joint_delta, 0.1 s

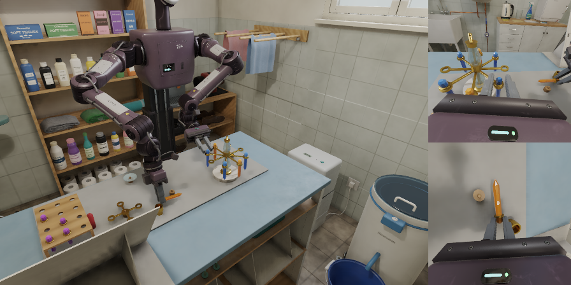R joints 68 53 -87 75 -56 -15 20, 591 -355 859, 29 -1 -96, 95 -6 29, 14. L joints 85 -6 -124 92 -54 -76 -4, 528 -92 951, 93 -14 -34, -15 -99 -2, 25. Torso joints 791. Base. Camera 1290 -660 1521, -68 54 -49, 62 79 1

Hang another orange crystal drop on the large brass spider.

R511517509527478497512493 B500500500
